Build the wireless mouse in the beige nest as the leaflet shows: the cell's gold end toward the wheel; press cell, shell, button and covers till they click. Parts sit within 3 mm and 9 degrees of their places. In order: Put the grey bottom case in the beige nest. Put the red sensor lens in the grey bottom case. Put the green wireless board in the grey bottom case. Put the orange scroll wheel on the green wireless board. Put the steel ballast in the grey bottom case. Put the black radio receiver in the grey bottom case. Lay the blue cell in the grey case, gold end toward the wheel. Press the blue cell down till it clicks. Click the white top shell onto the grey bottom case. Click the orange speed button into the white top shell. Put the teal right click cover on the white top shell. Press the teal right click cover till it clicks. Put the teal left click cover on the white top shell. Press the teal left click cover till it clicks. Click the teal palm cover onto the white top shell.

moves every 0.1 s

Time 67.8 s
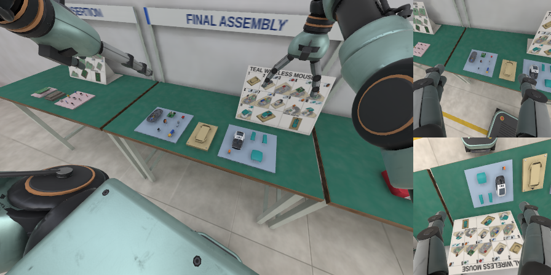C548 R567556356500600500412500548126t500425646i512574647m488574647e560521280 L447530332497568574599514491126t500575645i512426647m488426647e387507241 E529548

R500499498t500501500i500499500m500499500 L501499498
R501500499501501500500t500509500i500491500m500491500
R503502500501503500500t500512500i500488500m500488500
R505503503502506501500t500511500i500489500m500489500e505516506
R507506507503509501500t500508499i500490499m500490499e508525508
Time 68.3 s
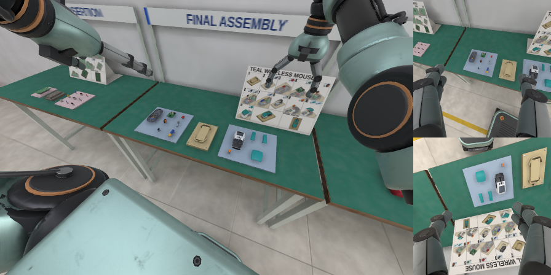C548 R568558358500600502415498553107t500437646i512561647m488561647e561523281 L447530332497568574599513491126t500575645i512426647m488426647e387506241 E529548

R511510510505514502500t500507500i500489500m500489500e509525507
R514513512506518502500t500506500i500489500m500489500e510526505
R517517512507522503500t500506500i500490500m500490500e511533505
R520518511508524504500t500507500i500496500m500496500 L500498498
R522521509508526504500t500508500i500496500m500496500
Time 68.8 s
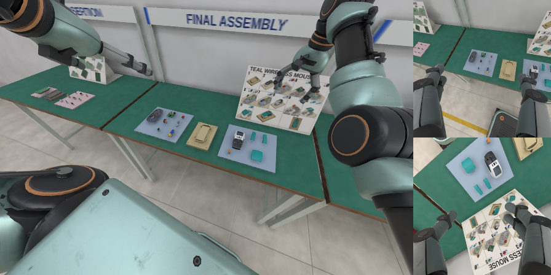C548 R577566365497599515442487580084t500447646i512548647m488548647e566539285 L447530332497568574599514491126t500575645i512426647m488426647e387506241 E529548

R522521507508527504500t500501500i500499500m500499500
R522522503507527505500t500506501i500490500m500490500
R523523499507527505500t500501500i500498500m500498500
R523523496507527505500t500503500
R523524493507528505500t500502499i500503500m500503500
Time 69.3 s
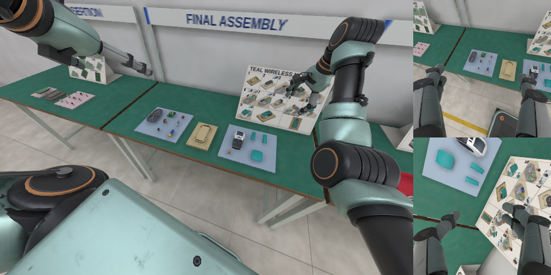C548 R589579366500596529490471595076t500451646i512544647m488544647e571562284 L447530332497568574599513491126t500575645i512426647m488426647e387507241 E529548

R523523490507527505500
R522523487507527506500
R522523483508528506500
R521522479508528506500
R519521477507527505500
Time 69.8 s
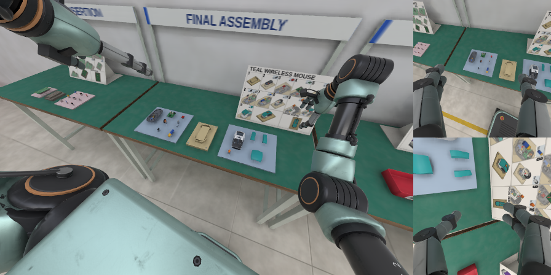C548 R599590360506592540535461585075t500453645i512546647m488546647e572584278 L447530332497568574599513491126t500575645i512426647m488426647e387507241 E529548

R518519476506525505500
R514515479505520505500
R511512481504517504500
R507508486503512502500
R504504490502508501500
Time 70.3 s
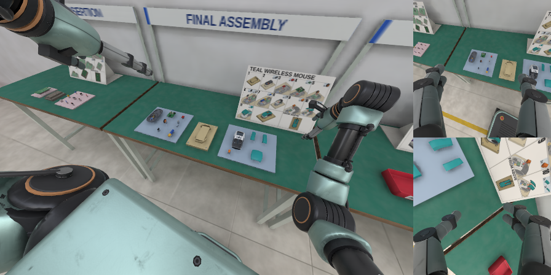C548 R607598350515588545566458562075t500453645i512546647m488546647e571598270 L447530332497568574599514491126t500575645i512426647m488426647e387507241 E529548

R502502494501504501500
hold
hold
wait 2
R500498499
R500498498
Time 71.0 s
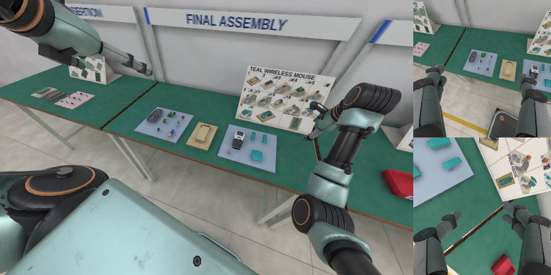C548 R607599349515588544568458560075t500453645i512546647m488546647e571599269 L447530332497568574599514491126t500575645i512426647m488426647e387506241 E529548

R500498498
hold
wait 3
L500497498
Re499499498 L500495498e500496501
L500494498e499493502
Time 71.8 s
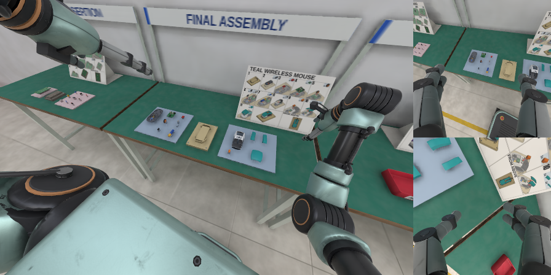C548 R607599348515588544568458560075t500453645i512546647m488546647e571599269 L447530332497568574599514491126t500575645i512426647m488426647e387506241 E529548

R500500499e498497497 L500493499e499492502
Re498497496 L500490499e500490501
Re498495495 L501488499e500488501
Re498494495 L501487498e500487500
Re497494495 L500486498e500486500
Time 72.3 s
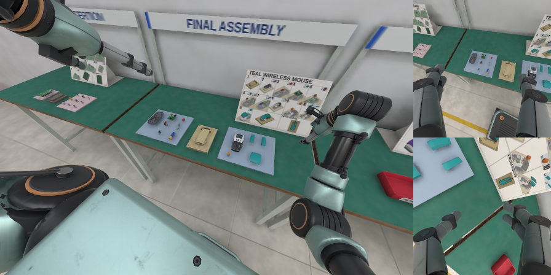C548 R607604349515588544568458560075t500453645i512546647m488546647e570602267 L447530332497568574599513491126t500575645i512426647m488426647e387507241 E529548

Re497493494 L500484498e500484500
Re497491493 L500483498e500483501
Re497491493 L500482498e500482501
Re497490492 L500480499e500480501
Re497489492 L501479499e500479501
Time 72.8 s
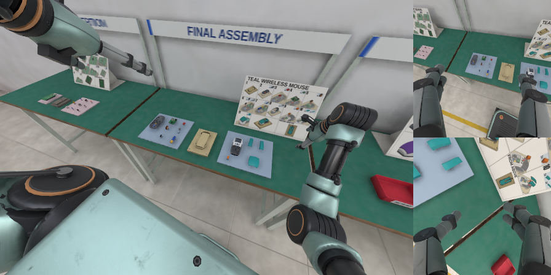C548 R607613349515588545568458560075t500453645i512546647m488546647e568606264 L447530332497568574599514491126t500575645i512426647m488426647e387507241 E529548

Re497488492 L501478498e500478500
Re497487492 L500478498e501478500
Re497488492 L500478498e501478499
Re497487492 L500477498e502477498
Re497486492 L500475499e502476498
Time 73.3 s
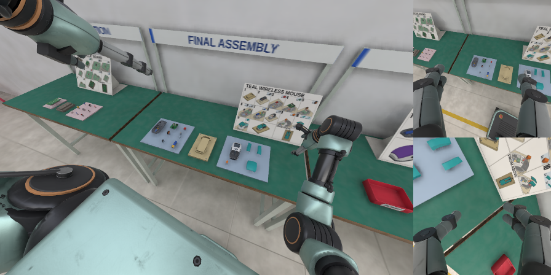C548 R607625349515588544568458560075t500453645i512546647m488546647e566610260 L447530332497568574599514491126t500575645i512426647m488426647e387506241 E529548

Re497486493 L501476498e503477498
Re498486493 L501476498e503477497
Re498485493 L500476498e501477499
Re498485493 L500476498e500478501
Re498484493 L500478499e500478501
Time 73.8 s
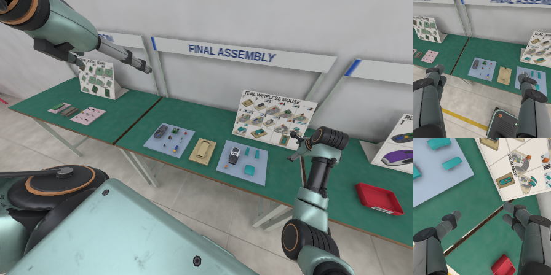C548 R607635349515588544568458560075t500453645i512546647m488546647e565613256 L447529332497568574599514491126t500575645i512426647m488426647e388504240 E529548

Re498484494 L500479499e500478501
Re499485494 L500479498e500479501
Re499484494 L500478498e500479500
Re499483494 L500478498e500478500
Re499483495 L501479498e500479501
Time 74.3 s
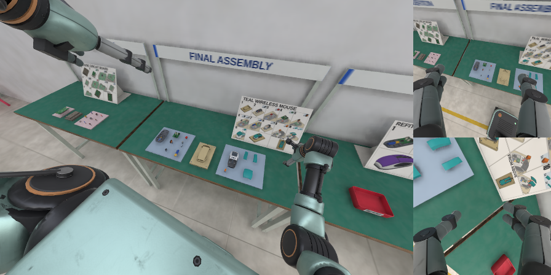C548 R607646349515588544568458560075t500453645i512546647m488546647e564615253 L447528332497568574599514491126t500575645i512426647m488426647e388504240 E529548

Re499483495 L501481498e499480502
Re500482496 L500482498e497481504
Re500482496 L500483498e495483506
Re500485497 L500484499e497484504
Re500488497 L500486499e500486501
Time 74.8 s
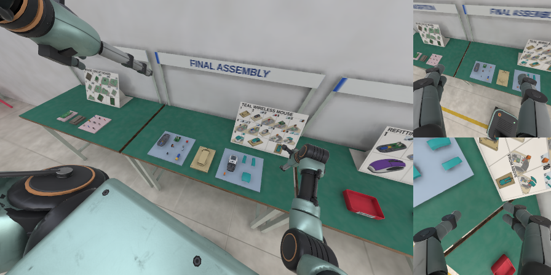C548 R607657349515588544568458560075t500453645i512546647m488546647e564617251 L447530332498568574599513491126t500575645i512426647m488426647e386506241 E529548

Re500490498 L500488498e501488500
Re500491498 L501489498e500490500
R501498498e500493499 L501491498e500491500
Re500494499 L500492498e501493500
R500498499 L500494498e501495500
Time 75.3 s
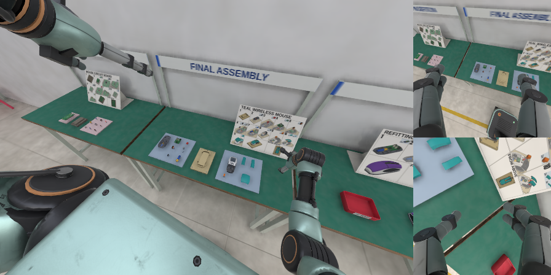C548 R607663348515588544568458560075t500453645i512546647m488546647e564618251 L447530332497568574599514491126t500575645i512426647m488426647e387507241 E529548

Le500497500
hold
L500498499
hold
hold
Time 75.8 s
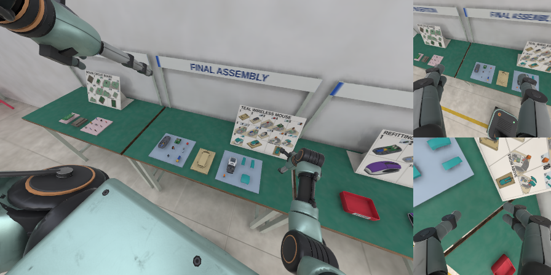C548 R607664348515588544568458560075t500453645i512546647m488546647e564618250 L447530332497568574599514491126t500575645i512426647m488426647e387507242 E529548

R500499496501502500500
R499499493502505501500
R499500487503509503500
R498501481504513505500
R497503474506519506500
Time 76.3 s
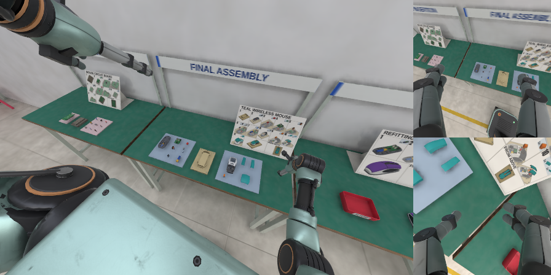C548 R606664342518587546579459546075t500453645i512546647m488546647e562621246 L447530332497568574599514491126t500575645i512426647m488426647e387507241 E529548

R496505468508523507500
R495507461509526508500
R495510457510528509500
R494514455511528509500
R494517454512528509500
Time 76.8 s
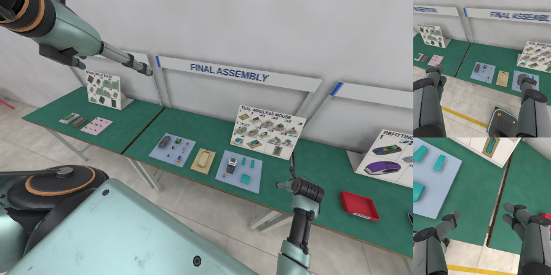C548 R604669324528582550595468501075t500453645i512546647m488546647e550630225 L447530332497568574599514491126t500575645i512426647m488426647e387506242 E529548

R494519456512525509500
R494520459511523508500
R495516466509518507500
R496512473507514505500
R498508482505510503500
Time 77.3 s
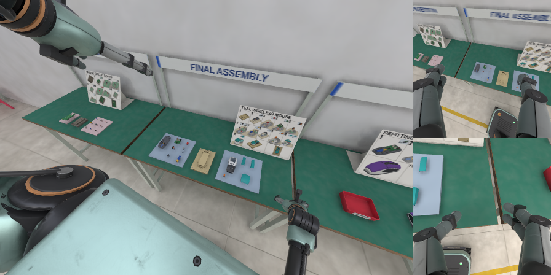C548 R601678304537577552590485459075t500453645i512546647m488546647e541631205 L447530332497568574599514491126t500575645i512426647m488426647e387506242 E529548

R498505490503506502500
R499502495
hold
hold
R501500499
hold
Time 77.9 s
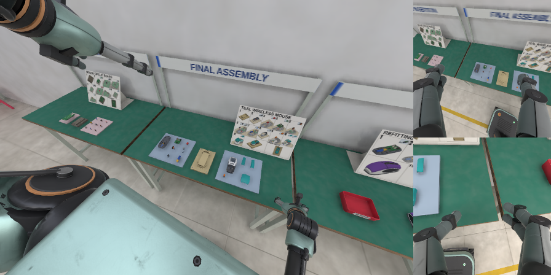C548 R601679302538576552589487456075t500453645i512546647m488546647e539631203 L447530332497568574599514491126t500575645i512426647m488426647e387506242 E529548

B500501500
B501505501
B502512502
B503519503
L496501502 B503524504
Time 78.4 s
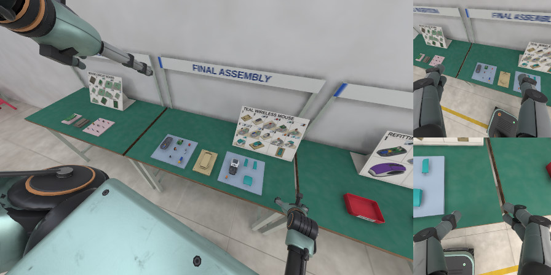C548 R600680302537576553589487456075t500453645i512546647m488546647e539631203 L447530332497567574599514491126t500575645i512426647m488426647e387506242 E529548

B504530506
B505536507
B506542507
B507546508
B507550509
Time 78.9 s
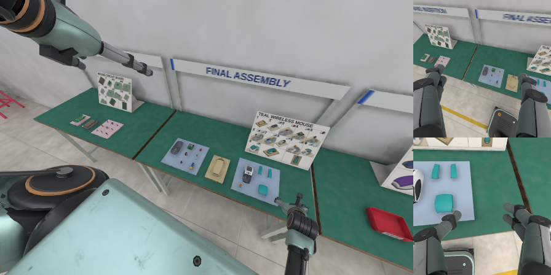C548 R601679302538576552589487456075t500453645i512546647m488546647e541631201 L447530332497568574599514491126t500575645i512426647m488426647e389506241 E529548

B508554510
B508559510
B509564511
B509566512
B509568512
